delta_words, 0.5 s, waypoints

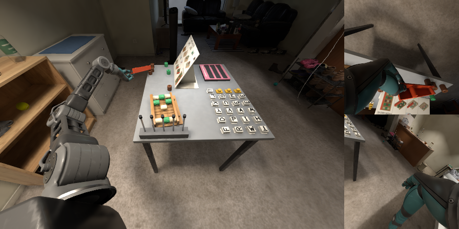R 409 395 -280, 0 100 0, 89 0 45, 96, tips 15 -12 123, 21 106 124, 4 106 125, -13 107 122. L -289 434 787, 58 13 81, -15 -95 26, 0, tips 16 -40 124, 17 -53 125, 6 -45 63, -11 -44 55. Base. Head 63 49. Camera 557, 0 75 66, 100 0 0

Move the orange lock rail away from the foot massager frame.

R right 0 L down 8 near 2 tipnear 1 tipright 1t507464480i507532479m500501500r500501500 B500500500 E499500
